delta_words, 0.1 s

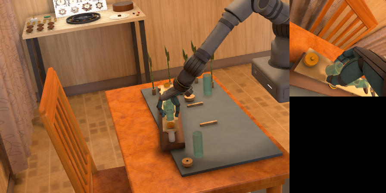R 13 726 1340, 2 100 2, -95 2 31, 35, tips 13 15 105, 18 64 106, 3 62 105. Base. Camera 845, -5 43 90, 99 11 0

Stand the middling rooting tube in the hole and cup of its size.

R right 0 tipaway 0 open 7t500496500i500503500m500504500 B500500500
